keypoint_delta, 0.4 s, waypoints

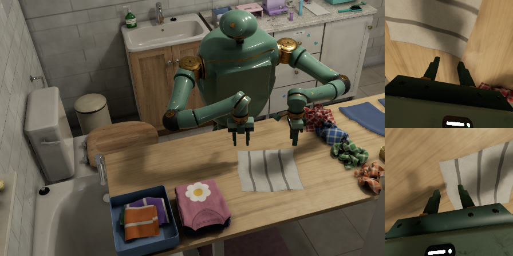R 135 1147 1340, 2 100 -8, 100 -3 -6, 44. L 365 1148 1344, 0 100 -8, 1 8 100, 44. Base. Camera 1243, -4 62 79, 100 7 0

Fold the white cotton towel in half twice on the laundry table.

R500500475507501534488499474 L498499470500499507499503506 B500500500
